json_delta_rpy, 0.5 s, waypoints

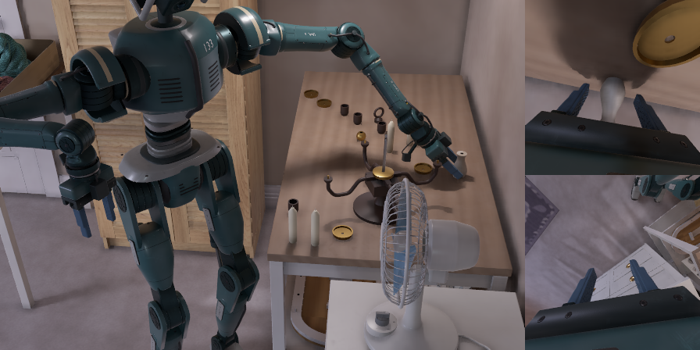R 316 -376 1081, 8 2 -100, -29 96 -1, 60. L 457 691 854, 50 50 -71, -71 71 0, 80. Base. Camera 1464 -779 1940, -68 50 -54, 61 79 -3

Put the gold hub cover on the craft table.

{"right": {"position": {"x": -0.1, "y": 0.0, "z": 0.1}}, "left": {"position": {"x": -70.6, "y": -96.0, "z": 142.0}, "rotation": {"roll": 0.1, "pitch": -0.1, "yaw": -2.3}}}
